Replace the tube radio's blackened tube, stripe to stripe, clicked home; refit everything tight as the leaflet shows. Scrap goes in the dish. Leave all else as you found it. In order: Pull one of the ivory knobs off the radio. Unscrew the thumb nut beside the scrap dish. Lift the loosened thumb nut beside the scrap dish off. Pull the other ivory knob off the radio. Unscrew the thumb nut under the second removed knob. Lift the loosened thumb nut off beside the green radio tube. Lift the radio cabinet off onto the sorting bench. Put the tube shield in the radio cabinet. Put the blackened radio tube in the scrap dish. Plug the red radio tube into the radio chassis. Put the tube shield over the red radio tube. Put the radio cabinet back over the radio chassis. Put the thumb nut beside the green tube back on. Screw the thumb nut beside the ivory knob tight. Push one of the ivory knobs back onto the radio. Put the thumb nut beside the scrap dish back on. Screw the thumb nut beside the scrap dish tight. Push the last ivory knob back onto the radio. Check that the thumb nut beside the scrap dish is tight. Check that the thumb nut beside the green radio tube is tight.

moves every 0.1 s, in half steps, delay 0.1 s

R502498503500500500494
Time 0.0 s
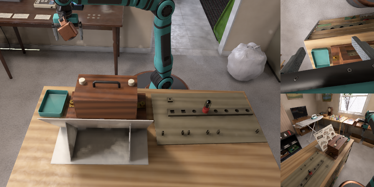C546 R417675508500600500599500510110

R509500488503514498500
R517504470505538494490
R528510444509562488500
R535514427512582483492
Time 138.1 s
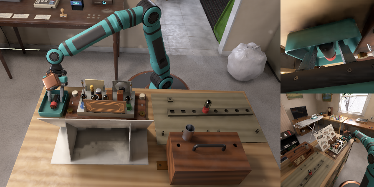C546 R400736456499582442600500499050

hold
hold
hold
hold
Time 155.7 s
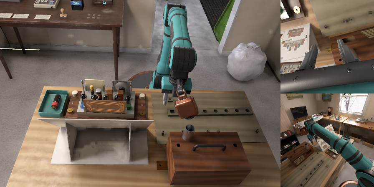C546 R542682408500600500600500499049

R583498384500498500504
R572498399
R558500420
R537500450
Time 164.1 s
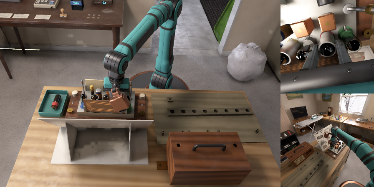C546 R482713441500600500600500499038

hold
R501498502500500500514
R501498502500500500507
hold
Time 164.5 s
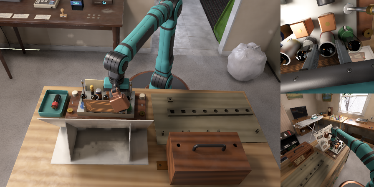C546 R481714440500600500600500499049

hold
hold
hold
R501470502
R501438502
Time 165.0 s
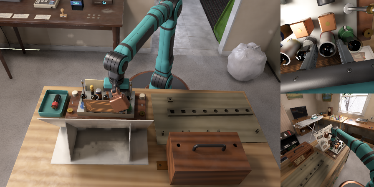C546 R481713440500600500600500499045

R504398502
R513374500
R540374493
R572388484
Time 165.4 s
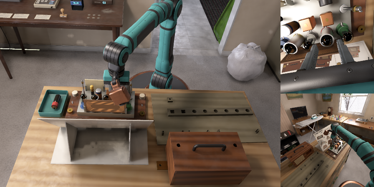C546 R483698440500600500600500499045

R607422473
R631454465
R644478463
R650488461
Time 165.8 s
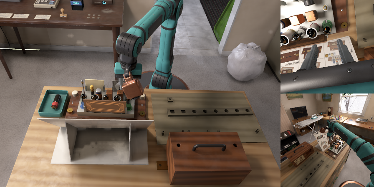C546 R497688436500600500600500499045

R651492455
R650494451499498498500
R646498441499484498500
R643500434499468498505
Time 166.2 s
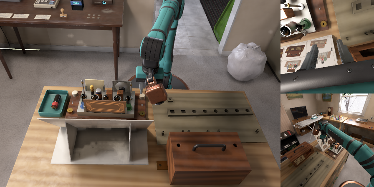C546 R522687428500600500600500500045

R637500423499446498500
R634500415499430498500
R628502407500420500500
R624504403502414499500
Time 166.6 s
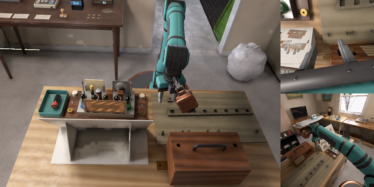C546 R542687416500600500595501531050

R622504399502412499500
R619504399500412497504
R618504397499412498500
R618504397499412498500
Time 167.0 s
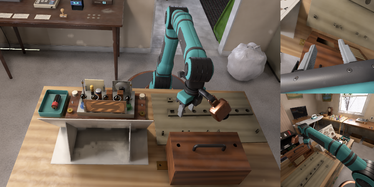C546 R559688400500600500572500569054

R617504396499412498500
R618504397500412497500
R618504397502412499500
R613504401500416500500
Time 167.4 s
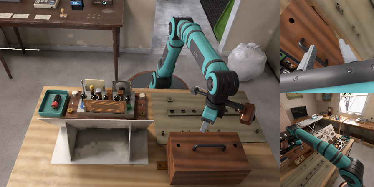C546 R577689385500600500533500594054

R598504414500428500504
R578504434499442498500
R549500459499462498497
hold
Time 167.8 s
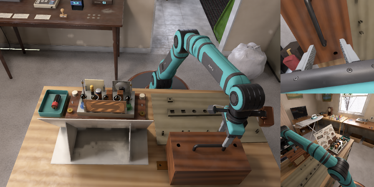C546 R589690373500600500502500600058

hold
hold
hold
hold
hold
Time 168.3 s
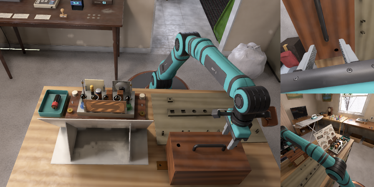C546 R592690372500600500496500600055

R500498503
hold
hold
hold
R498498501
R496498501
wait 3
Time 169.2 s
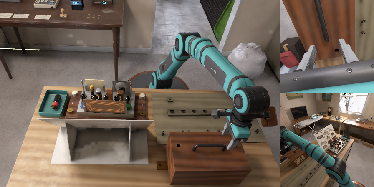C546 R591690371500600500496500600055

hold
R481506502500500500495
R461518501500502500488
R438530501
R426540500500502500497
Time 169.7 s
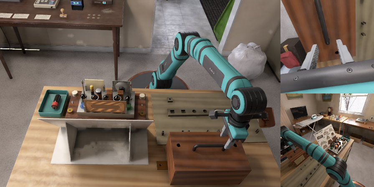C546 R588691371500600500496500600043

R432544498500502500500
R444546499
R466544501
R481540502
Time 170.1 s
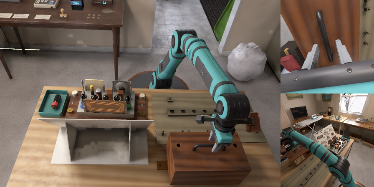C546 R578699371500600500497500600040

R492528503
hold
hold
R500500503500500500460
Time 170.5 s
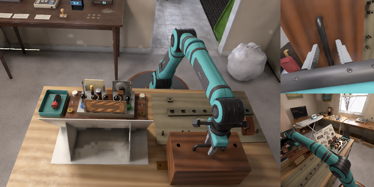C546 R577703371500600500497500600040

hold
hold
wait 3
R501472502
R501444502
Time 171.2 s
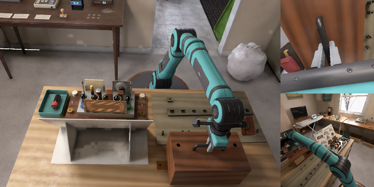C546 R577703371500600500497500600013

R500408503
R500384507
R500372520
R500374537
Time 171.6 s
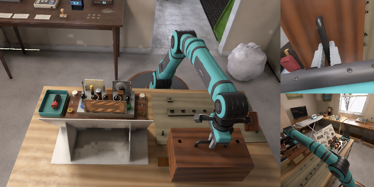C546 R577691371500600501497499600013

R499388566498502501500
R499406593
R500424614
R501434626499502498500
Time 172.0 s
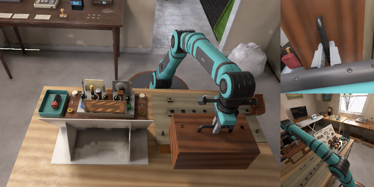C546 R577676380500600500498500600013

R501442629
R501444632500504500500
R499446633
R496446632
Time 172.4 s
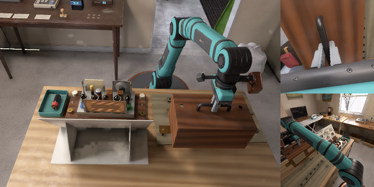C546 R578669397500600500499500600013

R484448629500502500500
R466452625
R438458611
R413466594499502498500
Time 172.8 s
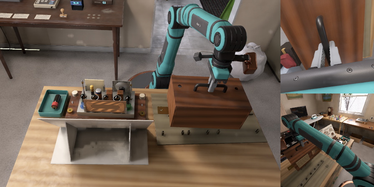C546 R575661418499600500500500600013

R392476573
R377484556
R369490542
R365492536
